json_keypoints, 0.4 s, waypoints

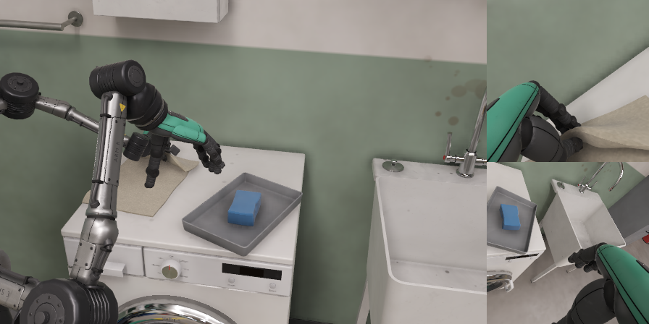R 444 -319 341, 0 1 -100, 100 0 0, 96, tips 15 -12 123, 21 106 124, 4 106 125, -13 107 122, -28 104 102. L 714 274 32, 37 35 -86, -63 -59 -50, 2, tips 16 -28 124, 23 -45 124, 6 -44 124, -10 -43 56, -22 -42 51. Camera 83 -991 788, 52 70 -49, 81 -58 3
{"right": {"points": [444.5, -320.2, 460.7, 386.3, -319.4, 340.8, 502.3, -319.5, 340.6], "thumb": [15.0, -12.0, 123.1], "index": [21.1, 105.7, 124.2], "middle": [4.0, 106.3, 125.3], "ring": [-12.5, 106.7, 121.6], "little": [-28.1, 104.4, 102.2]}, "left": {"points": [670.1, 233.1, 135.6, 707.3, 268.0, 26.4, 721.2, 281.0, 37.5], "thumb": [16.4, -27.5, 123.7], "index": [23.5, -45.4, 124.1], "middle": [6.1, -43.6, 123.6], "ring": [-10.3, -43.0, 56.1], "little": [-21.9, -41.7, 50.6]}}

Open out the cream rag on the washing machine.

{"right": {"points": [444.4, -320.2, 460.7, 408.3, -319.5, 340.8, 480.0, -319.5, 340.6], "thumb": [71.6, 85.3, 85.6], "index": [26.7, 141.9, 99.1], "middle": [3.9, 145.0, 109.7], "ring": [-16.1, 135.4, 106.5], "little": [-35.8, 114.6, 94.1]}, "left": {"points": [670.1, 233.0, 135.6, 708.0, 268.5, 26.9, 720.6, 280.3, 37.0], "thumb": [19.7, -64.5, 107.7], "index": [16.9, -29.6, 115.7], "middle": [3.3, -29.9, 114.1], "ring": [-10.4, -43.3, 56.0], "little": [-21.2, -40.9, 51.2]}}
